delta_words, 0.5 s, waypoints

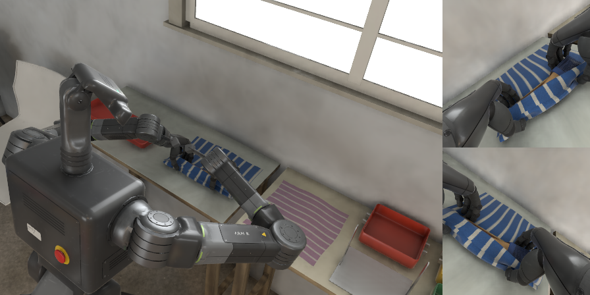R 54 959 972, -12 99 9, 50 -1 86, 50, tips 15 14 124, 21 79 126, 4 80 125, -12 80 122, -28 82 109. L -72 959 1054, 13 99 -9, -67 2 -74, 41, tips 14 -19 124, 21 -75 125, 4 -75 125, -13 -76 121, -28 -78 109. Base. Camera 1757, 4 64 77, 100 -7 0

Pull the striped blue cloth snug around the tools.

R left 1 ccw 1 tipleft 1 open 15t500490500i500510500m500509500r500509500l501507500 L away 1 tipaway 0 open 16t501510500i499490499m500490500r500491500l500490500 B500500499
